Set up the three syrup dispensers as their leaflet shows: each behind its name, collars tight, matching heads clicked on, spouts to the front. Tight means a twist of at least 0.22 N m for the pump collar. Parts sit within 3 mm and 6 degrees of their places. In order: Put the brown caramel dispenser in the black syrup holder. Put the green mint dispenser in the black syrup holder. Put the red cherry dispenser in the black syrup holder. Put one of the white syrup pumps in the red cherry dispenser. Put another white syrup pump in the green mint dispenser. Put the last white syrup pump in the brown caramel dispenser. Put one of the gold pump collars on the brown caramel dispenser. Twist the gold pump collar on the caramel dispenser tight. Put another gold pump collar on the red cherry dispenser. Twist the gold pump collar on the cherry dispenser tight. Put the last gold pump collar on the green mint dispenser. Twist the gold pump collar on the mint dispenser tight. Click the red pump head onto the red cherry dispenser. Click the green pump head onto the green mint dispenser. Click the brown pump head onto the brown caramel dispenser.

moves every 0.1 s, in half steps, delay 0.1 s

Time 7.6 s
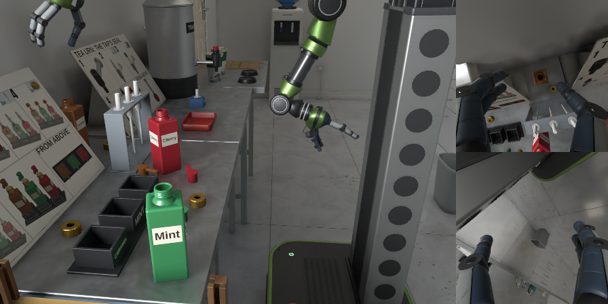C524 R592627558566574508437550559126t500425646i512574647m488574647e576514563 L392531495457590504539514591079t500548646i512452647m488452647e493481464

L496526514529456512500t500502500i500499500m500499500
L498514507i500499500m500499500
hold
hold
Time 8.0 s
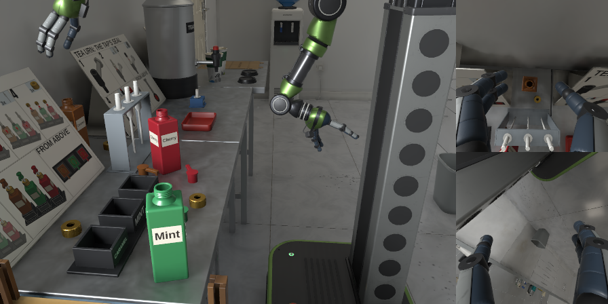C524 R592627558566574508437550559126t500425646i512574647m488574647e576514563 L390534497451587507515500599079t500548646i512453647m488453647e500488463

hold
hold
R503504500e497504500 L503502497
R503514500e497514500 L504512499e497512500
R502530499e497532500 L503530500e497528500
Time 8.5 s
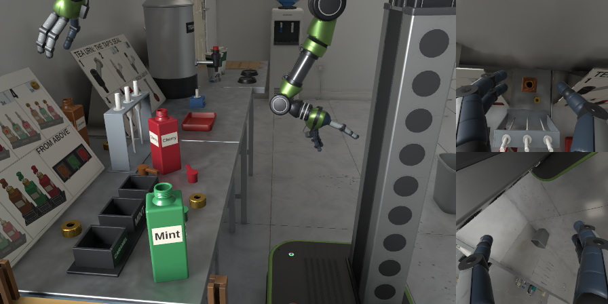C524 R592627558566574508437550559126t500425646i512574647m488574647e576514563 L390535497451587507515500599079t500549646i512453647m488453647e501489463

R500548500e484544500 L503548500e497542500
R500564500e456550501 L502562499e497550500
R500564500e466554501 L502560499e497552500
R502560499e476554500 L502558499e497552500
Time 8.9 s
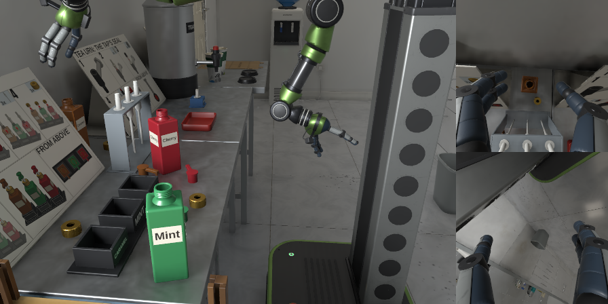C524 R592633558566574508437550559126t500425646i512574647m488574647e573520563 L390540497451587507515500599079t500549646i512453647m488453647e501495463

R502554499e500554500 L503552500e497552500
R503554500e503554500 L503550500e497552500
R503556500e494554500 L503554500e497552500
R503554500e500556500 L503552500e497552500
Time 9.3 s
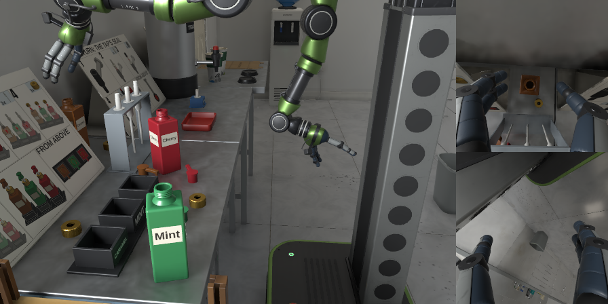C524 R592643558566574508437550559126t500425646i512574647m488574647e571529563 L390550497451587507515500599079t500549646i512453647m488453647e501504463

R500548500e520556498 L502548499e497552500
R500534500e543550500 L502534499e497546500
Re537532500
hold
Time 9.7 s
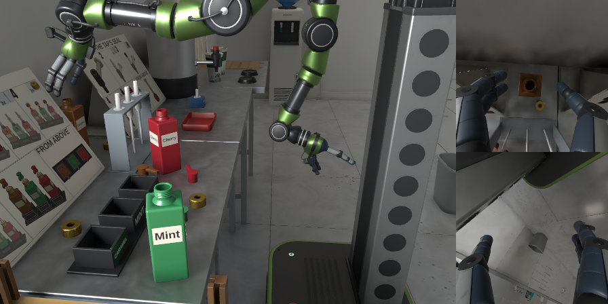C524 R592652558566574508437550559126t500425646i512574647m488574647e573538563 L390560497451587507515500599079t500549646i512453647m488453647e501513463

hold
hold
hold
hold
